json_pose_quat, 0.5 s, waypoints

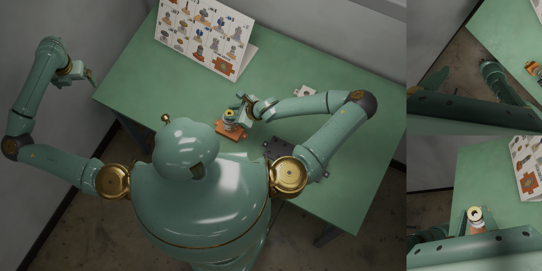R 362 -80 1031, 26 66 -71, 93 -37 0, 33. L 394 419 1250, 0 0 -100, 0 -100 0, 110. Base. Camera -265 -117 2548, 34 8 -94, 0 -100 -9
{"right": {"position": [0.362, -0.080, 1.031], "rotation": [0.214, -0.764, -0.519, -0.317], "gripper": 0.033}, "left": {"position": [0.394, 0.419, 1.250], "rotation": [0.000, 1.000, 0.000, 0.000], "gripper": 0.110}, "base": [0.000, 0.000, 0.000]}

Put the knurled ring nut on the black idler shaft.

{"right": {"position": [0.363, -0.082, 1.022], "gripper": 0.001}, "base": [0.000, 0.000, 0.001]}
